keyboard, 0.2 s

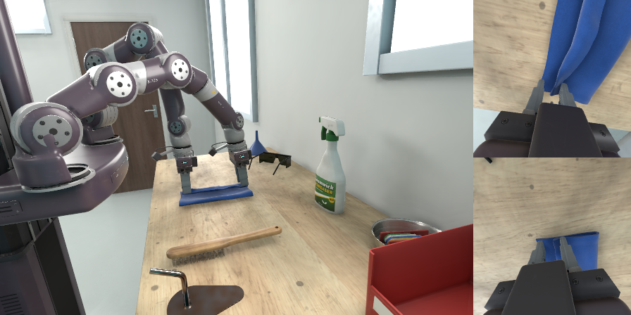R 3 347 870, 11 99 3, 27 0 -96, 32. L -199 346 825, -1 100 0, 28 0 -96, 32. Camera 1274, -2 28 96, 100 6 0

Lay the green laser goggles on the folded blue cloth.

R> a3 r20 w11 z2 L> a2 r19 w10 z2
